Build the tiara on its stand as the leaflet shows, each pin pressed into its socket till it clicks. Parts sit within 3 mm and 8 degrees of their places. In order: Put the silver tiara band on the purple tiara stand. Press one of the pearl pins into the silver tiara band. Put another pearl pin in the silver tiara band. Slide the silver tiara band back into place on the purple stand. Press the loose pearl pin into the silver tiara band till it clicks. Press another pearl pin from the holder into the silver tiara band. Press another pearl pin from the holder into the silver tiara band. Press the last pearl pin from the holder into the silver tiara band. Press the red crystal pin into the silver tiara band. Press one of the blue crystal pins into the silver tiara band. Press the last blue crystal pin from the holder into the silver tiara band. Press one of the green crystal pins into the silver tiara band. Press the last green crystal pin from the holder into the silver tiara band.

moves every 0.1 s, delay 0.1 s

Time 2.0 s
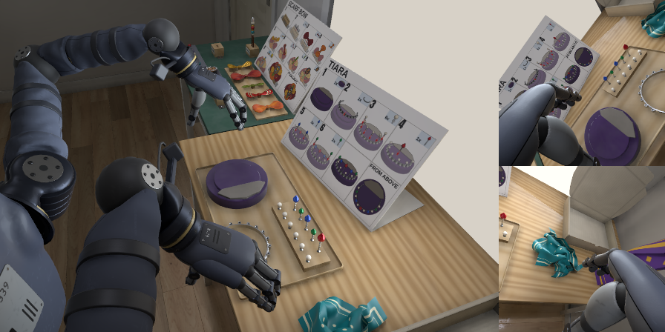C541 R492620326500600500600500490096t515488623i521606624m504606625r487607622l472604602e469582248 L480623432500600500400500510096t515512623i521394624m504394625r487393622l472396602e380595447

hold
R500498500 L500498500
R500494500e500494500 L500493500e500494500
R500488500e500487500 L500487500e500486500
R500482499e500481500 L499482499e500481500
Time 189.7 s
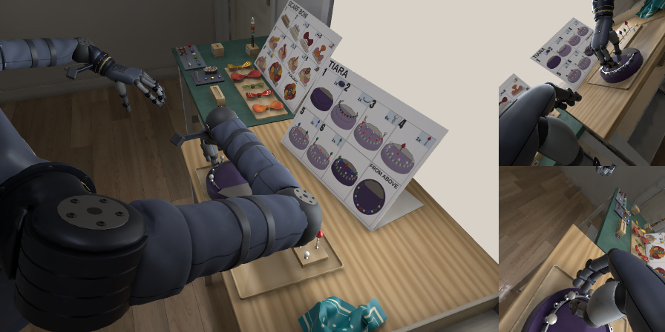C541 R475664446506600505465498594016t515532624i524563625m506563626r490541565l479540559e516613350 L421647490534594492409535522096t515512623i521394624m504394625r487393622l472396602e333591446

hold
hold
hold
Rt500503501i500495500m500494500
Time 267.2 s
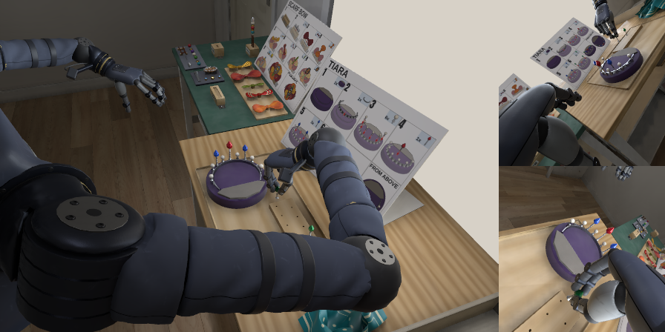C541 R515659416501600506430497571005t515537624i524556625m506558625r490542557l479541552e535604319 L421647490534594492409535522096t515512623i521394624m504394625r487393622l472396602e333591446

R454493526500498501500e491499530
R453493525501498500500
R453495525501498500500t501507498i499497499m500496499
R453498525500498501500r499501499
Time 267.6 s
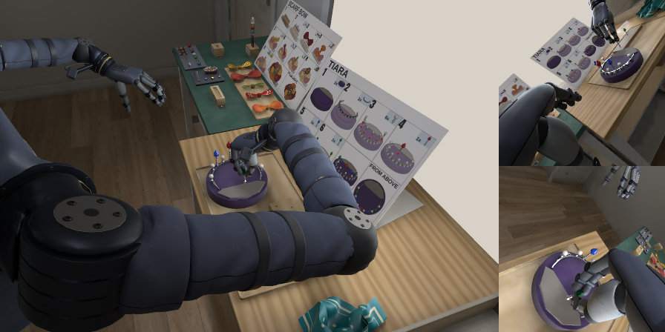C541 R494656428500600506427496569005t515537624i524555625m506558625r490542557l479541552e531604332 L421647490533594492409534522096t515512623i521394624m504394625r487393622l472396602e333591446

R458499523500498501500l500501499
R464501520501498500500t501508498
R473503515e487500520
R483504509
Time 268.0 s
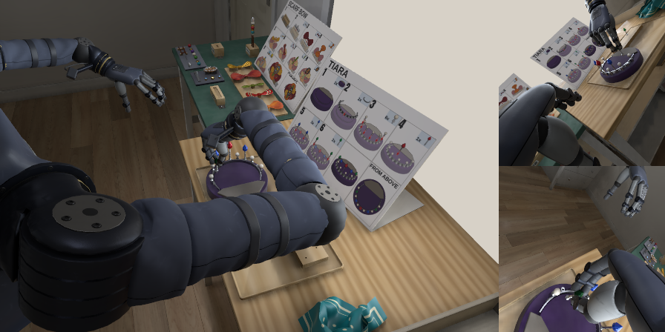C541 R477656438499600506425496566004t515537624i523556625m506557625r489543556l478542551e524605345 L421647490533594492409535522096t515512623i521394624m504394625r487393622l472396602e333591446

R491504504
R496504501
R500503500
R501502500
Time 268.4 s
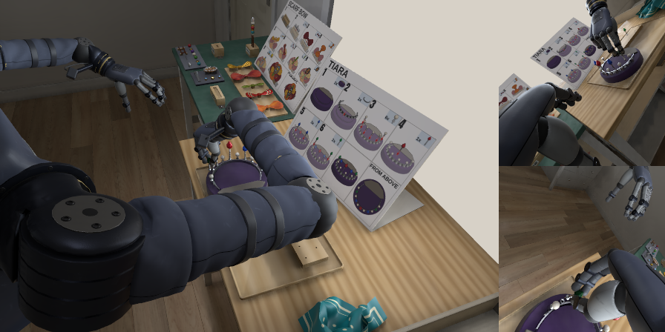C541 R473658440499600506425495566004t515537624i523556625m506558625r489543556l478542551e521606349 L421647490534594492409535522096t515512623i521394624m504394625r487393622l472396602e333591446

hold
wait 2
R501502499500500499500
R501503499500500498500
R500503499500500498500
